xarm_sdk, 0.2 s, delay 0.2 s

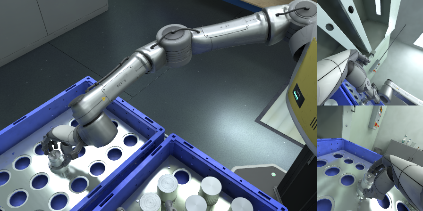R 860 -15 96, 35 11 -93, 74 -64 20, 50, tips 13 18 134, 25 84 135, 6 83 135, -11 81 132. L 587 269 310, 34 -94 3, -85 -32 -42, 104, tips 9 10 133, 25 -112 135, 7 -113 135, -11 -113 131. Camera 591 510 883, -6 -67 -74, -100 8 1
right.set_servo_cartesian([860.0, -14.7, 96.2, 168.0, -17.7, 52.8])
right.set_gripper_position(407)
right.move_thumb(13.2, 17.5, 133.6)
right.move_index(24.7, 83.6, 135.3)
right.move_middle(6.3, 83.1, 134.9)
right.move_ring(-11.1, 81.1, 131.7)
left.set_servo_cartesian([587.4, 269.4, 309.9, -86.6, -64.9, -163.0])
left.set_gripper_position(850)
left.move_thumb(8.8, 9.9, 133.1)
left.move_index(24.9, -112.5, 134.8)
left.move_middle(6.5, -112.5, 135.3)
left.move_ring(-11.4, -113.2, 131.3)

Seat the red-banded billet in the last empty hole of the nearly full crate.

right.set_servo_cartesian([859.5, -15.3, 121.6, 168.0, -17.7, 52.8])
right.set_gripper_position(525)
right.move_thumb(12.2, 9.4, 133.7)
right.move_index(24.9, 92.8, 135.6)
right.move_middle(6.3, 92.1, 135.3)
right.move_ring(-11.1, 92.9, 131.6)
left.set_servo_cartesian([587.6, 269.4, 310.0, -86.7, -64.8, -162.9])
